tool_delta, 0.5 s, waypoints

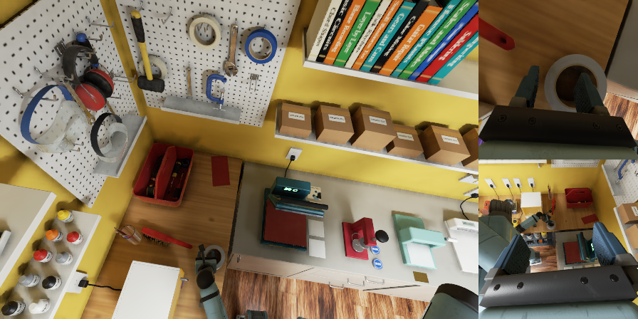R 537 364 112, -85 48 24, 15 -22 96, 94. L -20 1220 201, -4 75 66, 100 0 7, 54. Camera 1305, 10 84 53, 99 -12 0

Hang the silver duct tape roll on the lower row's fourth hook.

R500500500 L474498537
